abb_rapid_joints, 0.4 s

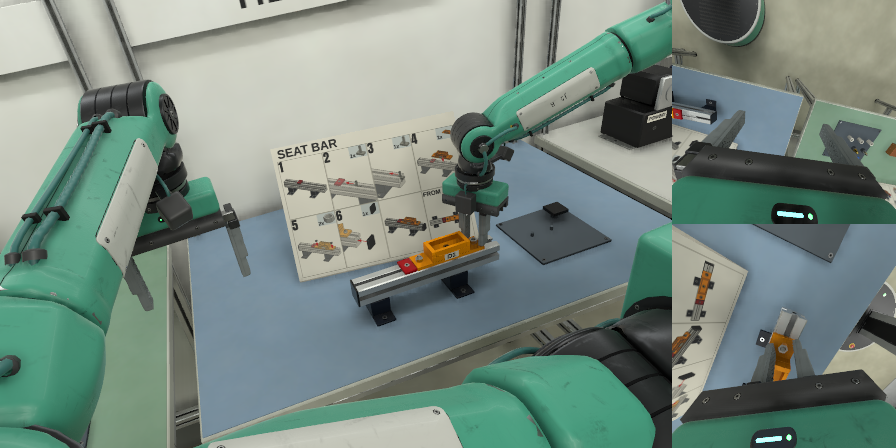R joints 115 8 -120 92 -64 65 134, 563 31 965, 0 0 -100, -88 -47 0, 26. L joints 10 111 7 105 115 -101 17, 419 534 1179, 0 0 -100, 0 100 0, 110. Torso joints 604. Base. Camera -79 482 1520, 81 -23 -54, -36 -92 -15
T_ROB_R: MoveAbsJ [114.8,7.8,-120.1,92.2,-64.0,65.0,133.7], vmax, fine, tool0;
T_ROB_R: g_MoveTo 25.9;
T_ROB_L: MoveAbsJ [10.0,111.2,7.3,105.5,115.3,-100.5,17.3], vmax, fine, tool0;
T_ROB_L: g_MoveTo 110.0;
Set_torso [604.4];
Set_base [0.0,0.0,0.0];

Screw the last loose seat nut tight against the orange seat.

T_ROB_R: MoveAbsJ [113.3,9.9,-116.6,92.7,-66.8,67.9,110.7], vmax, fine, tool0;
T_ROB_R: g_MoveTo 16.1;
